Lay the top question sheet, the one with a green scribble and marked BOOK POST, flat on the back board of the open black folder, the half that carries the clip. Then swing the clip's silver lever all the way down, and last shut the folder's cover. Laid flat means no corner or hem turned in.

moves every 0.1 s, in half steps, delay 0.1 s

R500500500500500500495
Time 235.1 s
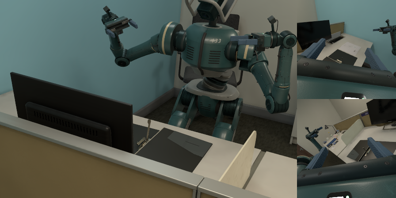C521 R480606736544507410414534461110e474664825 L593592663400506494495511599110e653663676

R494510500502504496500
R482524497506510490488
R470538497509516484500
R460550497511522480492
R456558496513526478500
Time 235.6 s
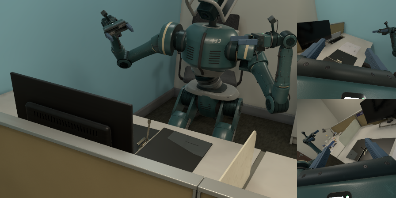C521 R476611735537508407415542470092e476666826 L593592663400506494495511599110e653663676

R454560494515526477492
R454560494515526477500
R454560496513526476491
R454560498513526476500
R454560498515526477492
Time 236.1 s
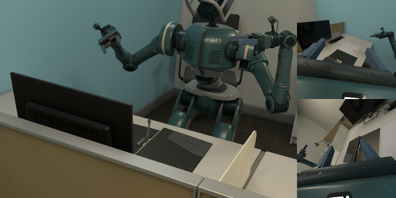C521 R463627734516514402422562496072e485672831 L593592663400506494495511599110e653663676

R454560496515526477500
R454560496513526476492
R456562498513526476500
R456562498515526479491
R456560498515526479500
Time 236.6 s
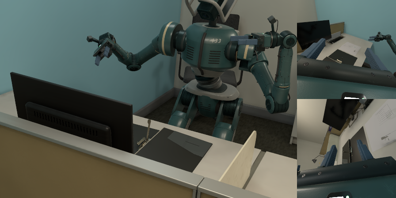C521 R451643733497524403439577521052e489673836 L593592663400506494495511599110e653663676

R456560500515526477492
R456562500513526476500
R456562500513526478492
R458562499515526477500
R458560501515526477491
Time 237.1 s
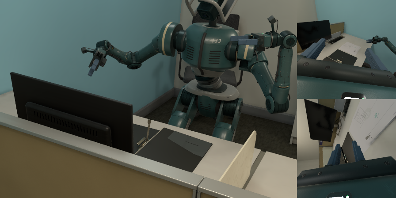C521 R439660732482539410464583543031e489671838 L593592663400506494495511599110e653663676

R458560501513526476500
R458562501513526478497
R458562501513526478500
R458562503515526477500e474482489
R460560503515526477500
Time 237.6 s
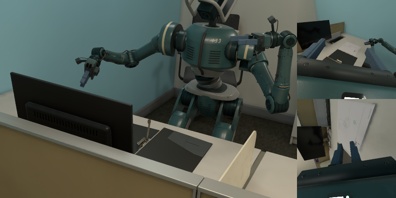C521 R428676732472554421494581558020e485669836 L593592663400506494495511599110e653663676

R460560503513526476500
R460560501513526476500
R462560501515524477500
R466554501513522480500
R472544501509518484500
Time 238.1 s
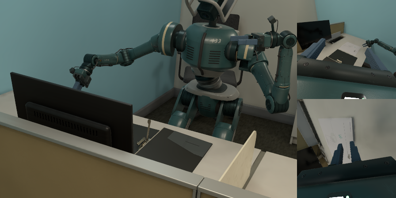C521 R417692732469570436525571565020e477665830 L593592663400506494495511599110e653663676

R482528501506512490500
R494512502504506496500
hold
hold
R498500500
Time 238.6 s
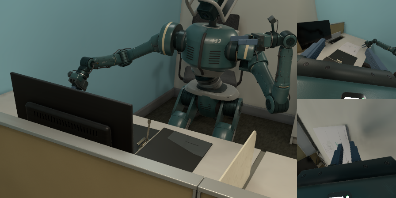C521 R414697733468574441535567566020e475665826 L593592663400506494495511599110e653663676

R486508502502500498500
R474516503506500494500
R464522505510500492500
R460526507512500494500
R468526505510498496500
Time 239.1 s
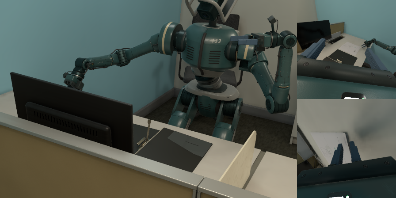C521 R408701734471579445537562569020e472663822 L593592663400506494495511599110e653663676

R478524501506500496500
R488520496
R494514494502500500500
R498508498
hold
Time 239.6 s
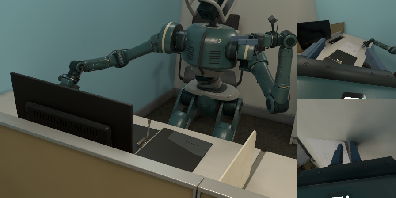C521 R403705733473582449538558572020e470664816 L593592663400506494495511599110e653663676

hold
R496504492
R492502486
R493504482
R493502484
R493502484
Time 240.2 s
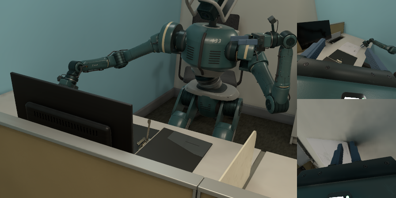C521 R402705731473582449538557572020e469664813 L593592663400506494495511599110e653663676

R493500484498500500500
R491492484492500504500
R490486486486500508500
R494488494488500508500
hold
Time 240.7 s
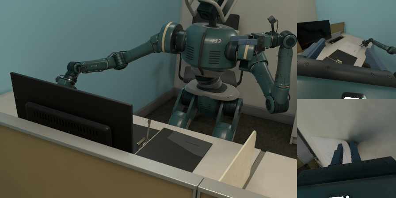C521 R400704727470578444536563568020e469665811 L593592663400506494495511599110e653663676

hold
R500498500
R504498498
R520500491498500500500
R541500483496500502500
R557500476
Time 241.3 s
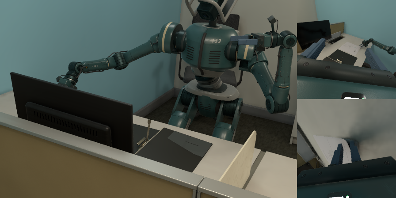C521 R402703726470576443536565567020e470666812 L593592663400506494495511599110e653663676

R563500472496500502500
R561500472496500502500
R555500476496500502500
R535496479494500504500
R515494484494500504500
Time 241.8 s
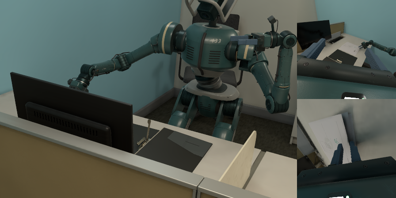C521 R417703720468573440534568565020e474669817 L593592663400506494495511599110e653663676

R502496494496500502500
R500498498
hold
hold
R500500500500500500480
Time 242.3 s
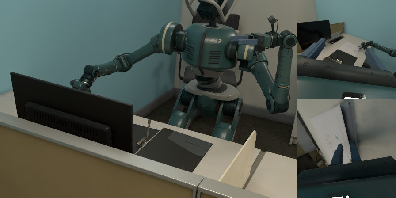C521 R419702718467571438533571563020e475670817 L593592663400506494495511599110e653663676

hold
hold
hold
hold
R504490498496500502500
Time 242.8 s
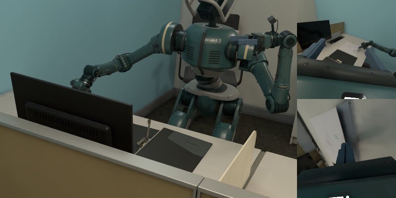C521 R419702718467571438533571563001e475670817 L593592663400506494495511599110e653663676

R512478494492502504500
R533470485490504506500
R553468478490506506500
R575476473494508504500
R593488467498510502500
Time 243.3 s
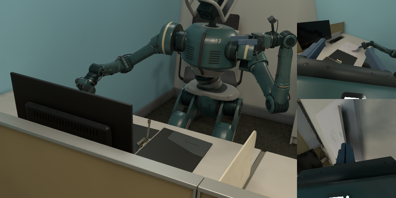C521 R426696715463565434532576557001e478673819 L593592663400506494495511599110e653663676

R601494464500508502500
R603496462500506500500
R605500460502502498500
R606504458504496498500e524530457
R606506458506492496500e518522457
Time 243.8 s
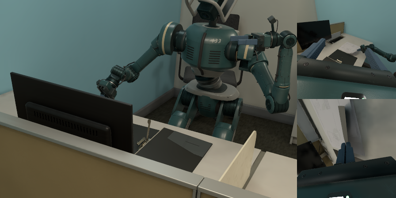C521 R453695706459565436535576554001e487684811 L593592663400506494495511599110e653663676

R606506458506490496500e483494461
R602508458504488496500e437456466
R593516463504488496500e419432461
R579524475506490496500e431434460
R563530482506490498500e451446462
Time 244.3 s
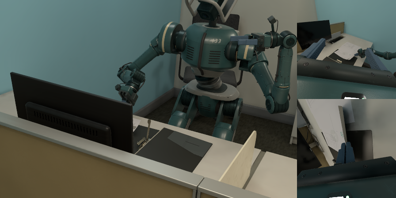C521 R480697695466569436532572561001e479679800 L593592663400506494495511599110e653663676

R544528490504490498500e469462471
R528520493e481476481
R514510496502496498500
hold
hold
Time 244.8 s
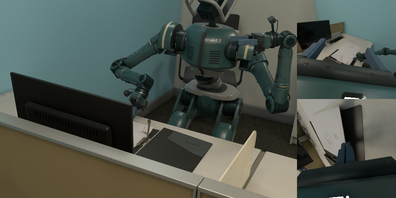C521 R491703692471571436529570565001e471671793 L593592663400506494495511599110e653663676

hold
R506504498500498498500
R510506496500496500500e494492494
R514508496500494500500e492488492
R512506496500494500500e492488492
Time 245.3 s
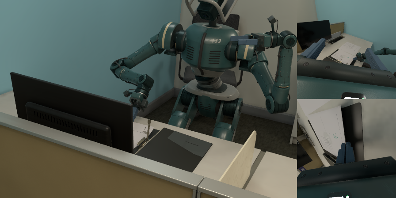C521 R492704692472572436529569566001e471670792 L593592663400506494495511599110e653663676

Re496494494
R502502498
hold
hold
R500500500500500500515
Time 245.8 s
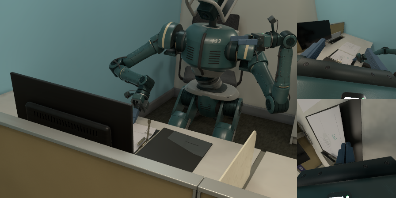C521 R494705692474572436527569567001e470669791 L593592663400506494495511599110e653663676

R500500500500500500507
R500498500500500500506 L500500500500500500460
R504498504 L500500500500500500460
R506494508500500500512e494488502 L500500500500500500460
R508494514e486476502 L500500500500500500460
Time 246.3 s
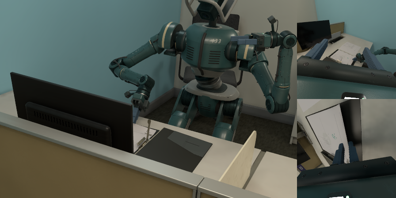C521 R494705692474572436527569567018e470669791 L593592663400506494495511599093e653663676

R507492518e482470501 L500500500500500500460
Re488482502 L500500500500500500460
R502498504 L500500500500500500460
hold
hold
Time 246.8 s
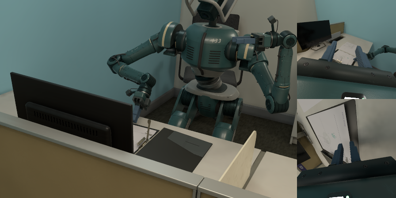C521 R496703695474572436527569567018e467664792 L593592663400506494495511599048e653663676

hold
hold
R504486496500500500503 L484496507504502508500
R512468488498498500491 L467494517509506516500
R525456467496492502500 L455492522517508525500
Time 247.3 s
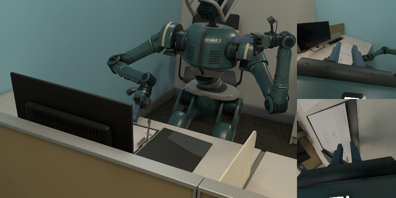C521 R496701695474572436527569567021e467664791 L591592664400503495496509600030e652664676

R536454443494486502488e506500444 L453488524521508529500
R547460422492480502500e512504432 L455488520523506531500
R549472416490478502500e518506433 L463490517523506527500
R534486443492484502500 L480496509515504517500e507522518
Le568500508
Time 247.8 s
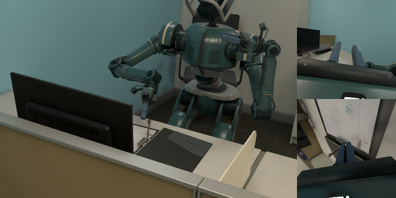C521 R507692678483567428516574565004e470665777 L580589669402479500502489599030e639674681

Le596484505
Le596476505
Le594470507
R500500500 Le590462509
Le586456513
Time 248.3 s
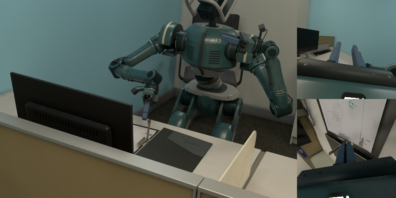C521 R507692677484566427515575565004e470665775 L580589669402478500502489599030e661670683

Le580452515
R500500500 L500502498e570450514
Le565450516
L502500498502498502500e557446518
Le551446518
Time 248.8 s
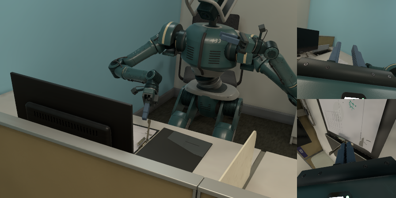C521 R507691677484566427515575565004e470665775 L579589669402478500503489599030e681657687

L500500500500500500500e543448516
Le536450513
Le530454513
Le526458513
Le522460513
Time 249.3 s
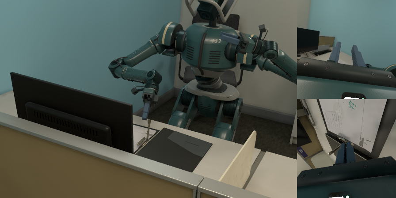C521 R507691677484566427515575565004e470665775 L579589669403477500502488599030e692643691

L500502500e520462513
Le516468511
Le516472511
Le512472508
R500500500500500500495 L500500500e512476508
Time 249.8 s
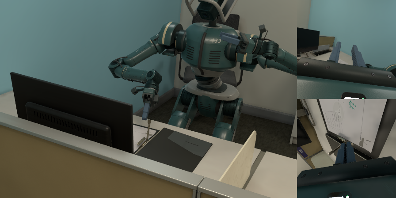C521 R507691677484566427515575565004e470665775 L579589669403477500503489599030e696634694

R513494476498494500500 L494498500508500506500e502494500
R534484439492482502500 L482496501519500517500
R543482427490480502500 L474500501527500523500
R532486443494484502500 L472500499529500525500
R519490467496490502500 L474502497531498525500
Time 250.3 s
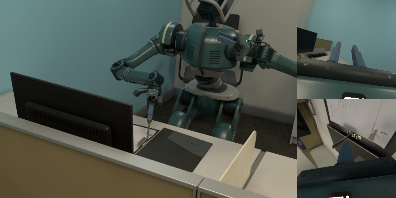C521 R514689666491563423508578562000e473665768 L576589670406466496505475597030e694636692

L476506491531496521500
L476510487533496519500
L477514485533496519500
L477518483533494517500
R500500500 L477522481535492515500
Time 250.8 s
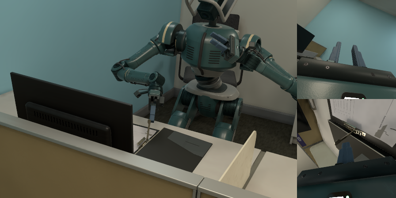C521 R515688663493562421505579561000e475665765 L569591666415451480510449585030e683652686

L475526479536492513500
L473532477536490513500
L473538477536490511500
L471542479536490509500
L471546479536490505500
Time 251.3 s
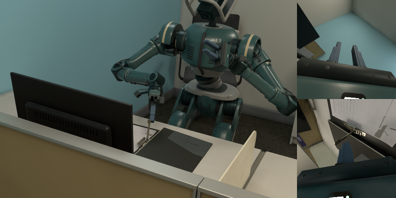C521 R515688663493562422505579561000e475665765 L562599660423452458512425565030e668667685

L469550481536488503500
L469554483538488503500
L467560485538488501500
L466564489536488499500
L468568493536488497500
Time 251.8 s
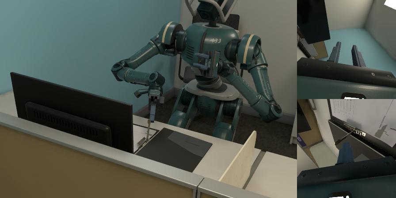C521 R515688663493562422505579561000e475665765 L554614655430468436509407537030e651679688

L468572495536486497500
L468576499536486495500
L468580505536488491500
L472582509536488491500
L473586515536488489500
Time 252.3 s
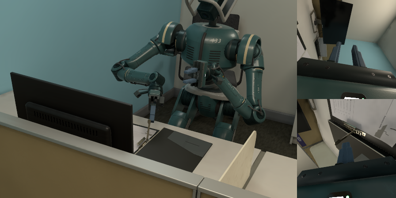C521 R515688663493562422505579561000e475665765 L545634655438495422502400505030e636688696

L473588519534488487500
L477588525533488485500
L481590531533488483500
L485590535533488483500
L489590542533490481500
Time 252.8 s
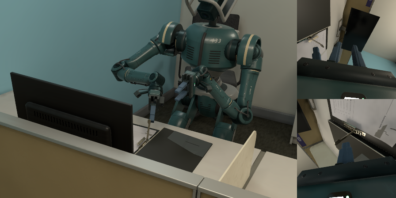C521 R515688663493562422505579561000e475665765 L539658661449527419491404473030e624693706

L494588546533490479500
L500586550531490477500
L504576548527492479500
L507560542523494481500
L503546526514496486500
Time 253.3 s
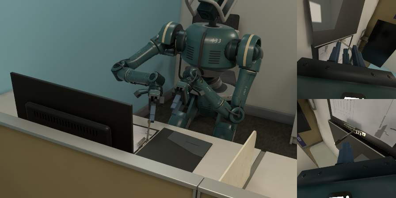C521 R515688663493562422505579561000e475665765 L539680673463557426478418447030e617696717

L496540510
L494542498
L492548492
L490550492
L490548494
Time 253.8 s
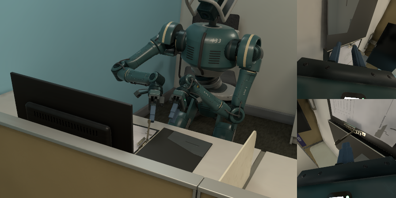C521 R515688663493562422505579561000e475665765 L537692674467562429475421444030e619698720

L494540496
L498530498
L500522500
L500518502
L500518502
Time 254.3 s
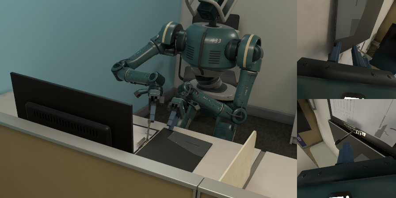C521 R515688663493562421505579561000e475665765 L536700673466561428476421444030e622699722

hold
L500516500
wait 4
R498502498
hold
hold
R498500498
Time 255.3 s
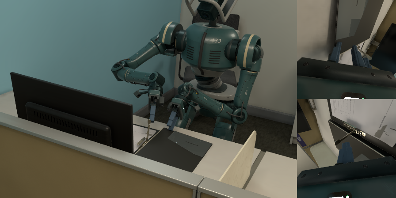C521 R515688663493562421505579561000e475665765 L536700674466560428476420445029e622699722

R494498490
R487496478
R481494465e499484480
R476492455502500500500
R474496449504500498500
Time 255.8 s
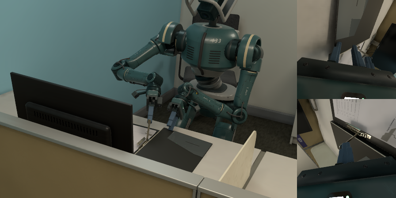C521 R512687658493562422505579561000e475664763 L536700674466560428476420445029e622699722

R474502445506500498500
R474510445506500500500
R476518445504500500500
R478530451504500500500
R480538455504500500500
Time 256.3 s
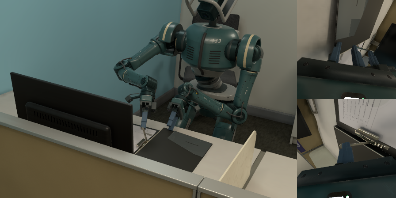C521 R505689643494565425506576565000e478661754 L536700674466560428476420445029e622699722

R481548461506500500500e521496473
R485554467506500498500
R489554478506500498500
R494550486504500500500
R496538494
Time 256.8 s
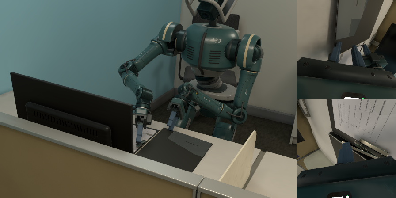C521 R502701635494569428506572569000e484661747 L536700674466560428476420445029e622699722

R498522498
hold
hold
L502504502
L508492504502500498500
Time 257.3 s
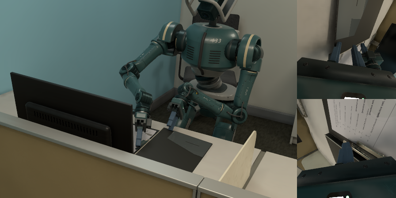C521 R502704634494569428506573568000e486662746 L536700674466560428476420445029e622699722

L523492515496500502500
L537498523488500506500
R498510500 L537508523488500506500
L527518519492500504500
L516528511496500502500
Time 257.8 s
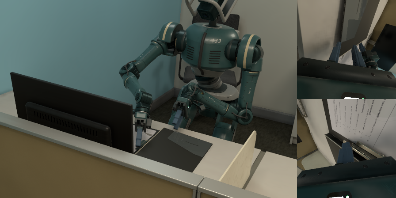C521 R502704634494569428506573568000e486662746 L543700678465554424479416450030e630701724

L506530504
L500520500
hold
hold
L498502492
L497500484
